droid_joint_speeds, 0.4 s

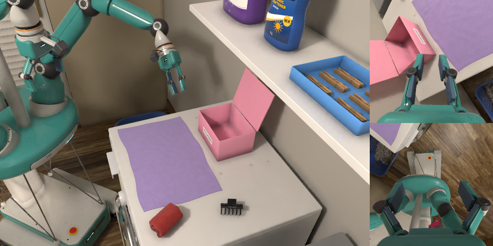R joints -33 22 57 -18 111 27, 424 -112 1197, 0 0 -100, 0 -100 0, 96. L joints 8 28 78 20 44 63, 654 239 1018, 54 -44 -72, -82 -11 -56, 28. Torso joints 468. Camera 1069 -619 1665, -31 69 -65, 91 41 0

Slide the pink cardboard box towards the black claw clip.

[0.00, 0.00, 0.00, 0.00, 0.00, 0.00, 0.00, 0.07, 0.30, -0.32, 0.41, -0.01, 0.31, 0.71, 0.000]
